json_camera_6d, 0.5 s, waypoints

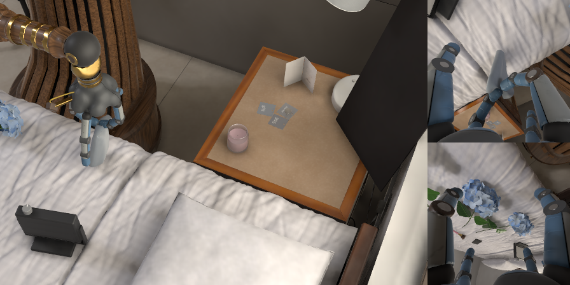R -772 -259 1736, 3 88 47, 89 19 -40, 195, tips 0 -110 179, 109 0 179, 0 109 179, -109 0 179. L -296 -43 1621, 2 61 80, -97 -20 17, 0, tips 0 18 160, 116 0 177, 0 -2 160, -126 0 173. Camera 1507, -1 -60 -80
{"right": {"position": [-0.772, -0.259, 1.736], "rotation": [0.445, -0.436, 0.782, 0.895, 0.189, -0.404], "gripper": 0.195, "thumb": [0.000, -0.110, 0.179], "index": [0.109, 0.000, 0.179], "middle": [0.000, 0.109, 0.179], "ring": [-0.109, 0.000, 0.179]}, "left": {"position": [-0.296, -0.043, 1.621], "rotation": [-0.259, 0.771, -0.582, -0.966, -0.196, 0.169], "gripper": 0.000, "thumb": [0.000, 0.018, 0.160], "index": [0.116, 0.000, 0.177], "middle": [0.000, -0.002, 0.160], "ring": [-0.126, 0.000, 0.173]}}

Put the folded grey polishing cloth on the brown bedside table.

{"right": {"position": [-0.771, -0.258, 1.736], "rotation": [0.445, -0.436, 0.782, 0.895, 0.189, -0.404], "gripper": 0.195, "thumb": [0.000, -0.110, 0.179], "index": [0.109, 0.000, 0.179], "middle": [0.000, 0.109, 0.179], "ring": [-0.109, 0.000, 0.179]}, "left": {"position": [-0.194, -0.099, 1.634], "rotation": [-0.300, 0.771, -0.562, -0.954, -0.230, 0.194], "gripper": 0.000, "thumb": [0.000, 0.015, 0.159], "index": [0.116, 0.000, 0.177], "middle": [0.000, 0.004, 0.155], "ring": [-0.130, 0.000, 0.170]}}
